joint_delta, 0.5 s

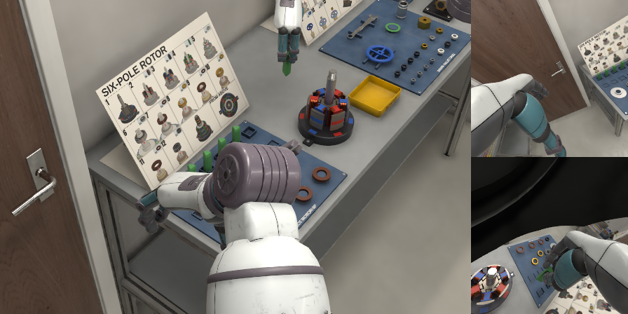R joints 127 48 -98 65 133 -96 -93, 780 -349 264, 1 -1 -100, -39 92 -1, 5, tips 21 44 153, 34 72 155, 8 68 153. L joints 123 75 -59 122 -96 95 -135, 585 357 437, 0 0 -100, -100 0 0, 119, tips 21 14 152, 30 -130 154, 6 -130 154. Torso joints 449. Camera 219 852 1242, 36 -60 -72, -86 -51 0

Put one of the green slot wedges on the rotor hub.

R532671496695493500540495t502512496i498492497m500497499 L501499500499500501500500
